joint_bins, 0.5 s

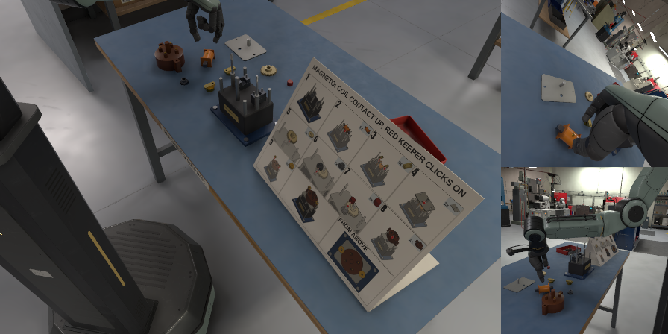R joints 11 22 64 -38 -90 76, 560 -219 86, -23 0 -97, 1 -100 -1, 23, tips 19 27 149, 20 86 150, 8 53 90, -14 49 79. Torso joints 830. Base. Camera -461 -545 738, 63 12 -77, 17 -99 -2

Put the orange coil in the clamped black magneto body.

127 138 78 124 159 153 51 128 128 128 128 128 128 128 128 128 128 128 128 128 128 128 128
